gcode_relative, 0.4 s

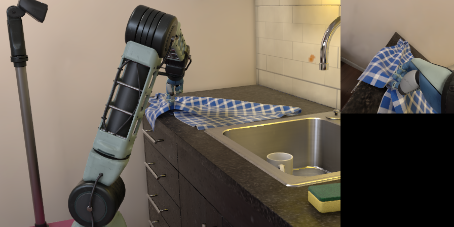R 618 362 959, 0 0 -100, 19 98 -1, 0, tips 13 35 102, 19 48 104, 5 47 104, -8 36 47, -18 36 43. Camera 120 -1283 1328, 28 93 -23, 95 -30 -6

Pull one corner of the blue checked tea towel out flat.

G91 G1 X-9.0 Y-1.5 Z-18.5 A0.0 B0.0 C0.0 S0.0
M100 (thumb) 1.2 8.0 -3.6
M100 (index) -1.5 -4.7 -1.5
M100 (middle) -0.4 -4.1 -1.9
